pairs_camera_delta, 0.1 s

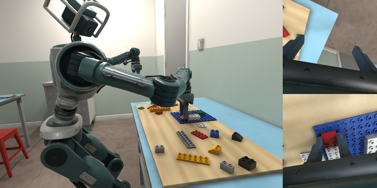R 216 111 806, 5 98 21, -13 -20 97, 31. L -39 -108 1217, 5 98 21, -30 -18 94, 110. Base. Camera 325, -5 -98 -21

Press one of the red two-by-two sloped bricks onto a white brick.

R: position x=+0 y=+4 z=+0 rotation rx=+0.2 ry=-0.1 rz=+0.2 grip=-31 | L: position x=+0 y=+0 z=+0 | base forward=+0 left=+0 turn_left=+0.0
